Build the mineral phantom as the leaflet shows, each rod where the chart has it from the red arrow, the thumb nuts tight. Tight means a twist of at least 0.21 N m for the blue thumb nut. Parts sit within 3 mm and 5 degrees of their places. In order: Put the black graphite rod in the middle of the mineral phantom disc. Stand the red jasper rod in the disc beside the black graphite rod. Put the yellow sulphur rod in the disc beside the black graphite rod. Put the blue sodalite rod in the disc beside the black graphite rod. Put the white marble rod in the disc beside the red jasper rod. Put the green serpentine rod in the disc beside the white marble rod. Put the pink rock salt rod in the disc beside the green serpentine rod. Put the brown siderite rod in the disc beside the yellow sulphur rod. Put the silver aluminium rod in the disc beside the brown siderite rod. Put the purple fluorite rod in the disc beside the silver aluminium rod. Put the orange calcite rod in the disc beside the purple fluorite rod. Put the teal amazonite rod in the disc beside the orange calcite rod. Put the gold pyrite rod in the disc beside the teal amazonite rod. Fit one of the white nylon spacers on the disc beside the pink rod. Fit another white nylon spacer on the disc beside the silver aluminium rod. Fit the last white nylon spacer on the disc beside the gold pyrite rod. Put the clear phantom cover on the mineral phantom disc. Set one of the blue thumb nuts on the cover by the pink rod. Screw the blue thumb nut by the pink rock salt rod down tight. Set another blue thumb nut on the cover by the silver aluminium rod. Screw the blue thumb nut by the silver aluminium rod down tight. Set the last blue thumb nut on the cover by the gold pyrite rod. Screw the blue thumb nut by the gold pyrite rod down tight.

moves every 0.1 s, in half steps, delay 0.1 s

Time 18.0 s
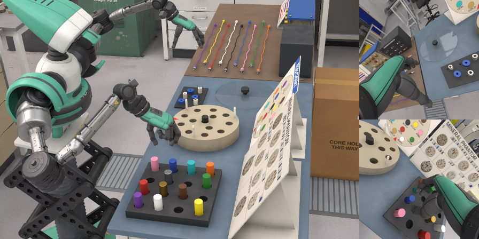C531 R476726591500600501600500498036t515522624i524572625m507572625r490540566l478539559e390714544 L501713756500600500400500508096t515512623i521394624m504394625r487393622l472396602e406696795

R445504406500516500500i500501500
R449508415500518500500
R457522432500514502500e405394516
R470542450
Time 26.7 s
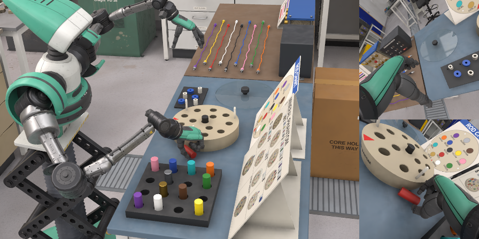C531 R500755617511599507584487553019t515523624i515571625m506543574r490540566l479539560e406735559 L501713756500600500400500508096t515512623i521394624m504394625r487393622l472396602e406695795

R500504500
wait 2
Rt500499500
hold
R500500502
hold
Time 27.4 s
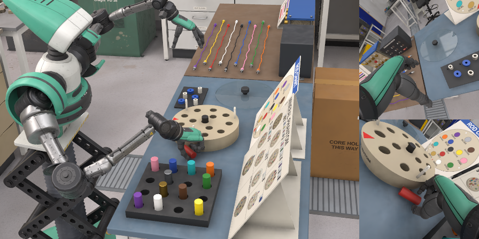C531 R500755617511599507584487553020t515522624i515571625m506543574r490540566l479539560e406735560 L501713756500600500400500508096t515512623i521394624m504394625r487393622l472396602e406695795

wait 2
Rt500504500i499496500
hold
Rt500504500i500496500
Rt500504500i500495500
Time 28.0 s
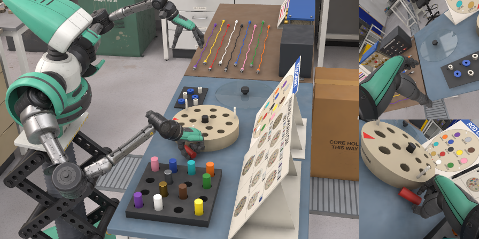C531 R501756618511599507584487553016t515525624i515568625m506543574r490540566l479539560e406735560 L501713756500600500400500508096t515512623i521394624m504394625r487393622l472396602e406695795

hold
Rt500504500i500495500
Rt500499500i500495500
Rt500502499i500497499m500500499
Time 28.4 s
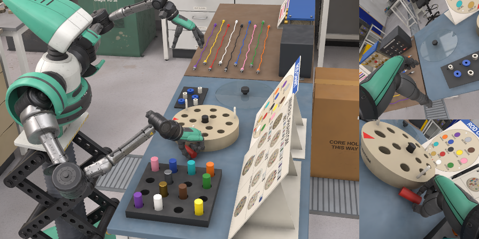C531 R501756618511599507584487553012t515527624i515565626m506543574r490540566l479539560e406735560 L501713756500600500400500508096t515512623i521394624m504394625r487393622l472396602e406695795

Rt501504499i501496499m500500497r500500498l500501498
Rt501507499i501496499r500500497l500500498
Rm500500497l500500497
Rm500500497r500500497l500500498
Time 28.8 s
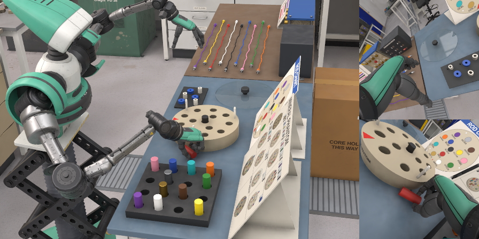C531 R501756617511599507584487553011t515528624i516564626m506543572r490540564l479539558e406735560 L501713756500600500400500508096t515512623i521394624m504394625r487393622l472396602e406695795

Rt500505499i500495499m500500497l500501498
Rr500501498
hold
R500498500
R500488500499500502500
R499478502
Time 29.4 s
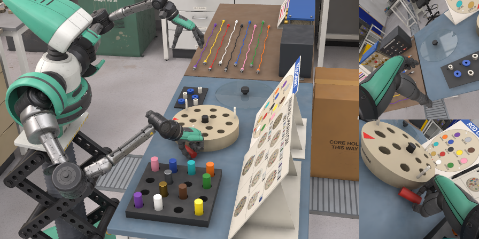C531 R500755618511599507584487553011t515528624i515564626m506544569r491541561l479540555e406735560 L501713756500600500400500508096t515512623i521394624m504394625r487393622l472396602e406695795

R497468505497500505500
R497462507497500505500
R498458509496500507500
R496460509496500507500
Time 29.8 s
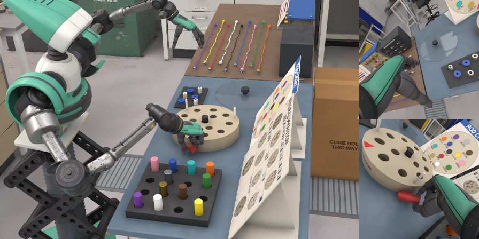C531 R500749618508600505584490554011t515528624i515564626m506544569r491541561l479540555e409733560 L501713756500600500400500508096t515512623i521394624m504394625r487393622l472396602e406695795

R493464512496500507500
R489470513494500510500
R489478515494500510500
R493486512496500507500
